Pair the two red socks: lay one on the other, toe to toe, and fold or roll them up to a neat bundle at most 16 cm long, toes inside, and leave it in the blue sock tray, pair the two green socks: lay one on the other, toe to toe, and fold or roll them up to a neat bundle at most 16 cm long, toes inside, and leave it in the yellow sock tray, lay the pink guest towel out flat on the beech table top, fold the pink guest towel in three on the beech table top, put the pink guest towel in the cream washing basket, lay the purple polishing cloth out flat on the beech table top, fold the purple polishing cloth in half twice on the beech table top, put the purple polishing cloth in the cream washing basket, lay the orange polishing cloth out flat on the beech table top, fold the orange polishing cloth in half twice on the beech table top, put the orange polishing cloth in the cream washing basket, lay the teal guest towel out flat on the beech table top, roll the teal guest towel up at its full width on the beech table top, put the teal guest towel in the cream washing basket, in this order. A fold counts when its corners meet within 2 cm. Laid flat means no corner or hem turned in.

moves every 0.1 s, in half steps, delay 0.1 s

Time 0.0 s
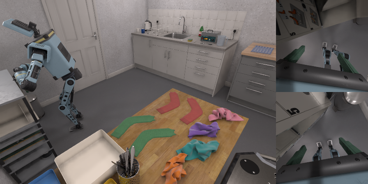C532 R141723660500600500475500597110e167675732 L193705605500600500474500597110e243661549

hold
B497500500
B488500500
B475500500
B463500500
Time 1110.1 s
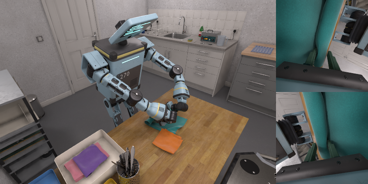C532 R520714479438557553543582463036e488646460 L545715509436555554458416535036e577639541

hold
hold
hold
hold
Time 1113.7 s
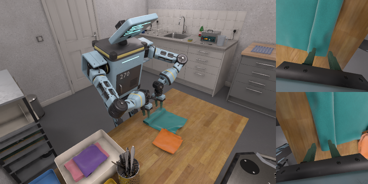C532 R510711486509599493575489435040e465641426 L541713516507600495424508564040e591622561

R557508461513500514500 L535512451512500516496
R530518476510500510496 L521518471509500512496
R512524491508500509500 L509522489508500509500
R506526497508500509496 L503524495508500509497
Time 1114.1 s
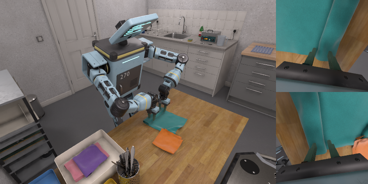C532 R521713479499600501576502435038e467639427 L547716507497600503424496564037e591620556

R504524498507500508500 L502522497507500508500
R502520497504500505496 L501518498504500505496
R497514501500500500500 L499512502500500500500
R496508502498500496496 L498508503498500496496
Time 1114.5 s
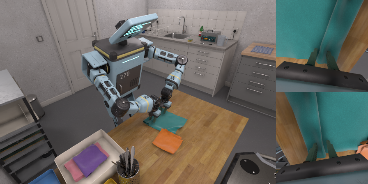C532 R522718478493600506576509435030e468641429 L548720506491599508424488564030e589622554

R495504504 L496504502
R496502502500500500496 L496502502500500500496
R496502502500500500500 L496502502500500500500
R496500502497500498496 L498502503497500498496
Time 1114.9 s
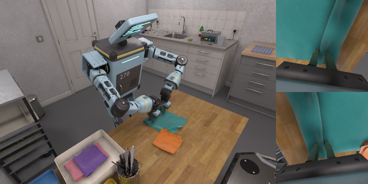C532 R521719479495600505576507435022e467642429 L547721506493599507424490564022e589623554

R495500504494500494500e501494498 L497502505494500494500
R495500504493500492496 L497502505493500492496
R495500504495500493500 L494502506495500493500
R496502502498500496496 L494504506498500496496
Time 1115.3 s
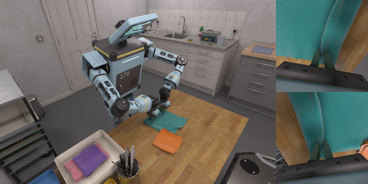C532 R520719480498600502576503435014e467641429 L547720507496600503424495564015e589623555

R496502502502500504500 L495504504502500504500
R496502502507500508497 L497504505508500509497
R499502502511500513500 L498504503511500513500
R499502502511500513500 L496504502513500514500
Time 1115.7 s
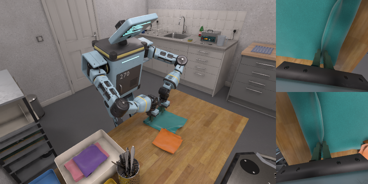C532 R519719480497600503576504435008e467641429 L546720508495600505424493564010e589623555

R499502502507500508500
hold
R499500502502500501500
R499500502502500501497 L498504503502500501497
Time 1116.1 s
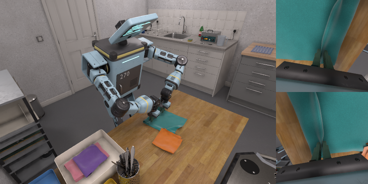C532 R519719480491599508575512436007e468642429 L546721508489599510424485564010e589623554

R500502500
L499502502500500500500
hold
hold
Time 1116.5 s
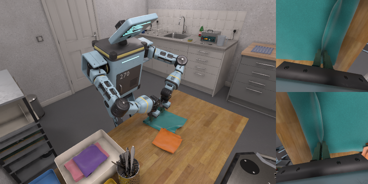C532 R519719480490599509575513436005e467642429 L545720508488599510424484564008e589623554

R502502501500500500506 L499506502500500500497
L499506502500500500506
L501506503500500500506
hold
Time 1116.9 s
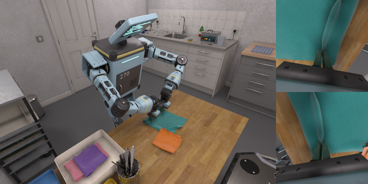C532 R519719480490599509575513436005e468642430 L545720508488599510425485564007e589623554

hold
hold
hold
R500490500502498501500 L500496504502498501500e502492497
R500480500503496502500 L496486507503496502500
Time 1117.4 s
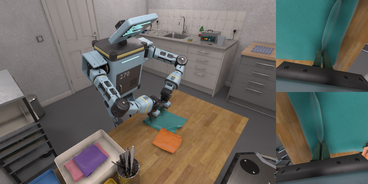C532 R519719480490599509575514436005e468642429 L545720508488599510425484564007e589623554

R498476503 L492480509
R493476508 L490476510502498501506
R488474509 L485474514
R484476512 L481476517
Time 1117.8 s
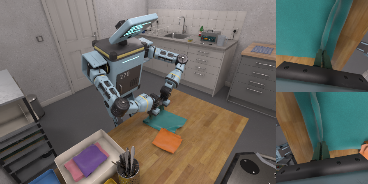C532 R518714481489599510576515437004e468640428 L543715510487598511423483562005e590620555

R482480515501500503500 L478480522502500501500
R481484517502500504500 L475482523502500504500
R481488517502498504500 L474486524504500505500
R478492518504500505500 L473492523504500505500
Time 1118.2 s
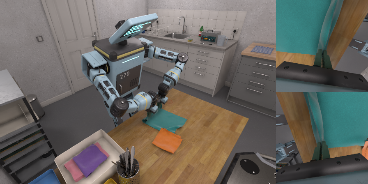C532 R514710484488599511576516437004e467639427 L539711514485598512424481562005e591619557

R477498517505500507500e498498499 L474498522506500506500
R480502514505500507500 L476502521507500508500
R486504513507500508500 L480504519508500509500
R487506511508500509500 L484506516508500509500
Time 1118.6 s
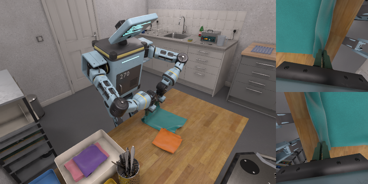C532 R510709488483598514575522438004e466639427 L533710519481597516425475561005e591619558

R493504505505500507500
R497502501502500504500
L499500502
hold
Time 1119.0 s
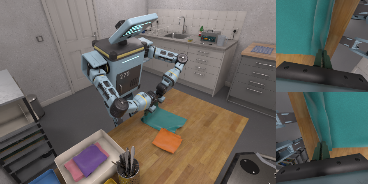C532 R509710489479596517574527439004e466640427 L532711520478596519425471560005e591621558

hold
hold
R498502499
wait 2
R498500499
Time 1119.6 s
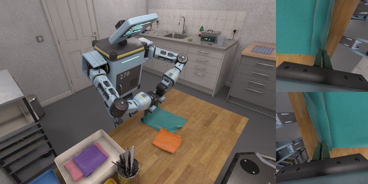C532 R508710489479596517574527439004e466640427 L531711520478596519425471560005e591621558

hold
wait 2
R499506502507500508500 L500506500507500508500
R499512502512500516500 L502512501513500517500
R497516501516500521500 L502518501516500521500
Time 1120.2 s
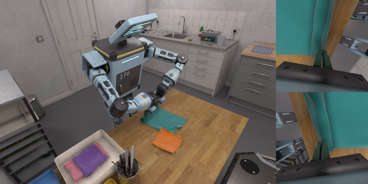C532 R508711489475595520573532440004e466640427 L531712520474594522427466559005e591621558

R500516500519500520500 L502518501518500522500e494516487
R501516498517500519500 L500516500517500519500
R500516496515500518500 L502514497515500518500
R502514497512500516500 L502514497512500516506
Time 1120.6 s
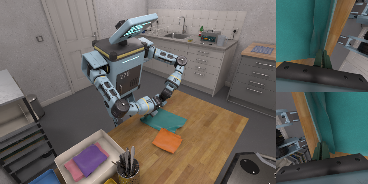C532 R508714489462587531567549445004e467644431 L532715520461586533433449554005e589625556

R501512498509500512500 L503514499509500512500
R503508499 L502510501506500506500
R501506498500500500514 L502506501500502500514
R501506498493500492505 L503504499492502491505
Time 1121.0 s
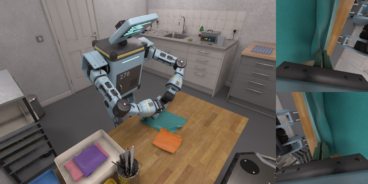C532 R509716488456582536564557448004e469647434 L532718520454581537437441551004e588629554

R502506497485500482503 L504504498485500482500
R505504496479500476500 L505504496482500476504
R505504496477500473511 L505504496479500472512
R506504494478500474500e494482483 L506502494477500473500e505478499
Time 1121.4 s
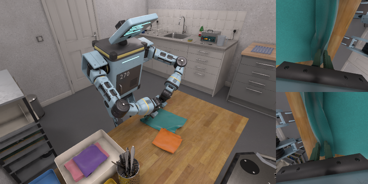C532 R509718488468591526570541442021e467645431 L533719519467590528430456557009e589626555

R507502495480500475508 L506504494477500475520
R508502493481500477500 L507502492481500477500
R507502495485500482506 L506502494485500482526
R507500495489500487500 L506500494489500487500
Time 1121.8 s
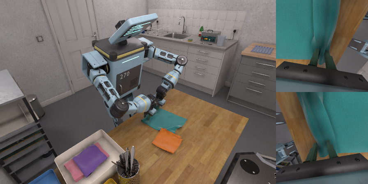C532 R511718487485598512576519438036e466642429 L534719518484598514424479562028e589623555

R505500496493500489500 L506498497493500489503
R501494498491500488500 L503490499493500489500
R499482502489500487500 L499482502489500487500
R494474506487500486500 L494476506488500484500
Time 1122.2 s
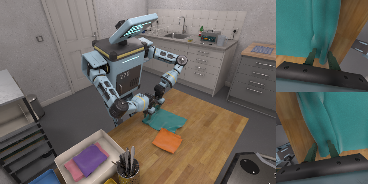C532 R511718486493600506577509437036e466642428 L535718517491599508423488563038e590623555

R488474509487500483505 L490474510487500483500
R486480513487500483500 L487478511487500483500
R487486511487500486497 L487486511487500486500
R493492508 L492494507e498504492
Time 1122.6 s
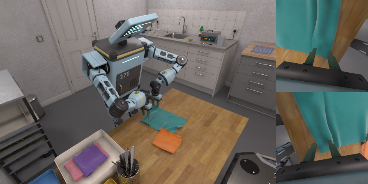C532 R509712488507600495577492437041e466640427 L533713519505600497423506563038e590623556

L496498502
L498500499500500500500
hold
L500500500
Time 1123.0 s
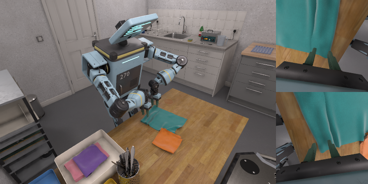C532 R508711489509599493577489437038e466641427 L532712520507600495423508563038e589624555

hold
hold
R516504484505494507500e503484495 L514504483505494507500
R531508470511490513496 L528508468511490513496
R534512469513492514500 L529514466513492514500
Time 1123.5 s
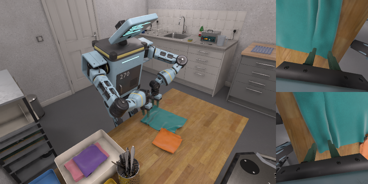C532 R511712487505600496579493439038e466640427 L534713518504600498421504561038e590623555

R522520478509496512496 L518522476509496512500
R512522486507500508500 L511524485506500510500
R507526492505500507500 L506526494505500507500
R502524497 L501524498
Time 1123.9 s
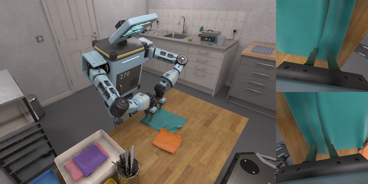C532 R515716482497600503580504441033e467638427 L538717513495600504420493559034e590622554

R500518500500500500496 L500520500500500500496
R497512501 L499514502498500499500
R496508502498500496496 L496508502498500496496
R496504502 L496504502
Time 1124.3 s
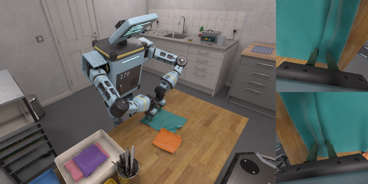C532 R515720482496600503580505441025e467640428 L538721513495600504419493559026e589624554

R496502502500500500496 L496502502500500500496
R497500501500500500500 L498502503
R498500503499500497496 L498502503498500499496
R496500502496500495500 L496500502497500494500
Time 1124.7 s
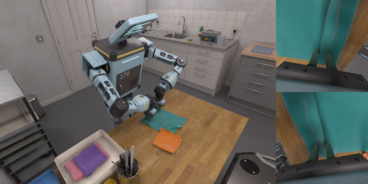C532 R514720483497600502581503441017e466641428 L537721514495600504419494559019e588625554

R495500504493500492496 L495500504494500490496
R495500504493500492500 L495500504493500492500
R496502502497500494497 L495500504494500494496
R496502502502500501500 L498502503502500501500
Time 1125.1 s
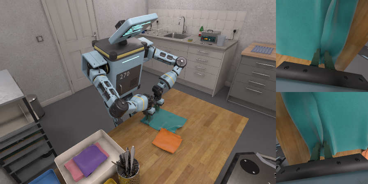C532 R513720483503600498581497441010e466641428 L536721514501600500419501559013e588626554

R496502502505500507497 L498502503507500508497
R499502502508500514500 L497502501508500514500
R499502502510500515503 L497502501510500515497
R497500501508500509500 L497502501508500509500
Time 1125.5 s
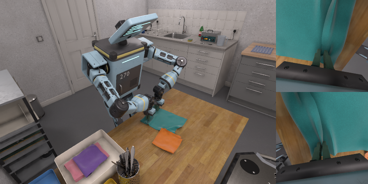C532 R513720484496600502580504441005e466641428 L535721515495600504419493559009e588625554

hold
hold
R501502498500500500497 L500504500499500502497
Le500496496
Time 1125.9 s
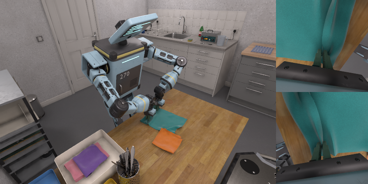C532 R513720484494600505580508441007e466642428 L535721515492599507420489559004e588625554

L503504499500500500500
hold
hold
L503504499500500500506
R500500500499500502506
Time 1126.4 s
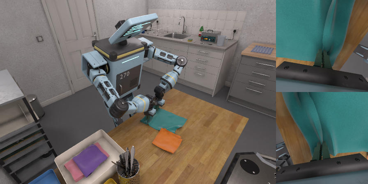C532 R513720484494600505580508441005e466642428 L535721515491599507420489558004e589624553

Re506494501
hold
hold
hold
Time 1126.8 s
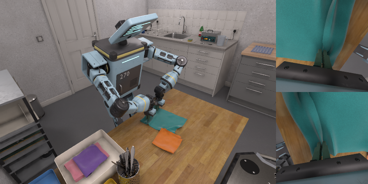C532 R513720484493600505580509441005e467641428 L535721515491599507419489558004e589624553

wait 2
R498496499507500508500 L501498503507500508500
R497490501513500517500 L497492505513500517500
R493486505512500516500 L493488508512500516500
R488484509507500511500 L490484510509502512500
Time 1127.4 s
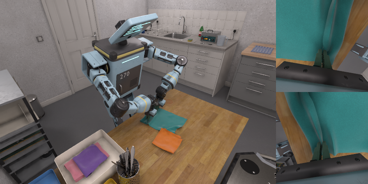C532 R512719484487599510580516442005e467641428 L535720515485598511420482557004e589623554

R484486512507500511500 L485486514509502512500
R481490512510500515500 L479490516511500513500
R479496513512500519500 L478494518512500516500
R479498513514500520500 L478498518513500517500
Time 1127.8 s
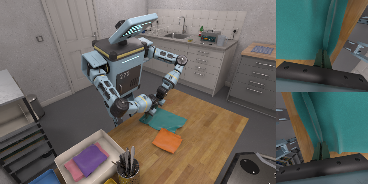C532 R509716487477596517577529443005e467641428 L531717518475595519423469556004e589623554

R483504513514500520500 L481504517514500520500
R487508511513500517500 L485508514514500520500
R492510507512500516500 L490510510513500517500
R494508503509500512500 L493510508511500513500
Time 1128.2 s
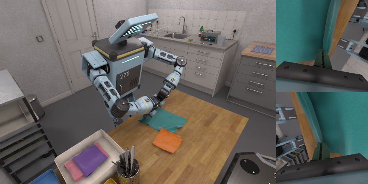C532 R505717489464590527572544447005e467643430 L527718521462588527428453552004e589625555

R497504501505500507500
L499502502
hold
hold
hold
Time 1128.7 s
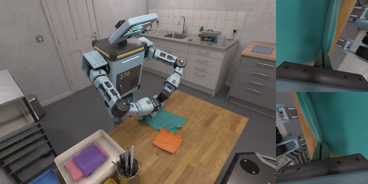C532 R505718490460587529570549448005e467645432 L526719522458586530430449550004e588628555

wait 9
R498502499498500496500 L497500505499502495500
R497502501492500491514 L493502508494502490514
R501504498488500484504e498488487 L494504506488500484505e502486492
R505506499485500478507 L497506501484500479503
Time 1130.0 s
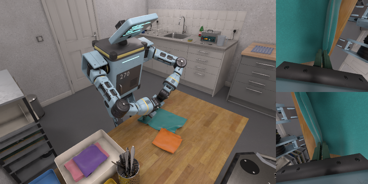C532 R505718490463589527572546447008e467645431 L526719523462588529429452552011e588627555

R507506495480500475500 L502506497481500473500
R506504494479500472513 L505506496479500472507
R507502495481500473500 L506502494480500475500
R506502497483500477506 L507502495483500477506
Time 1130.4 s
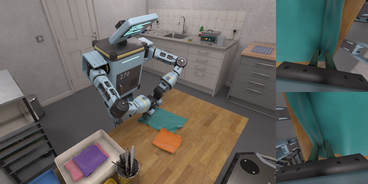C532 R506719489480597514578525442022e466642428 L526720522478596517422473556021e588625553

R506500497488500484500 L507502495487500483500
R505498496493500489504 L505500496491500488504
R503492499492500491500 L504492498494500490500
R498486503493500489504 L500484500494500490504
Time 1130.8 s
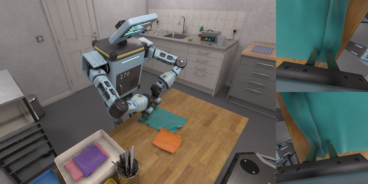C532 R507719488493600505580509441032e465641427 L528721521491599507419489558031e588626553

R491480508491500488500 L494480503491500488500
R482480511489500487500 L486480508489502487500
R478484515489500487500 L481486512489500487500
R477492517493500489500 L481490512491500488500
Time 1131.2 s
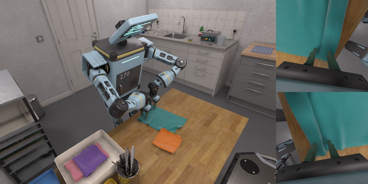C532 R506716489501600500580499440036e465641427 L527717522499600501419498559035e588627552

R486496513495500493500 L488496509
R495500504498500499504 L495498504499500497504
R500500500
R500500500500500500497 L500500500500500500497
